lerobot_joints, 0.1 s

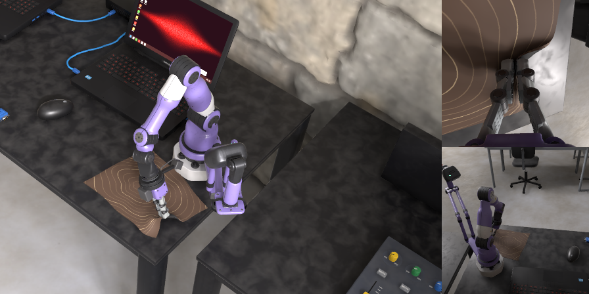R joints -38 18 132 -22 35 9, 118 197 760, -29 17 -94, -61 73 32, 3. Camera 287 1290 2234, -18 -66 -73, -98 13 12
{"j1.pos": -37.6, "j2.pos": 18.5, "j3.pos": 132.2, "j4.pos": -22.1, "j5.pos": 34.6, "j6.pos": 8.6, "grip.pos": 4}

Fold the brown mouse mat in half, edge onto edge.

{"j1.pos": -37.5, "j2.pos": 15.0, "j3.pos": 131.5, "j4.pos": -22.0, "j5.pos": 38.9, "j6.pos": 9.9, "grip.pos": 1}
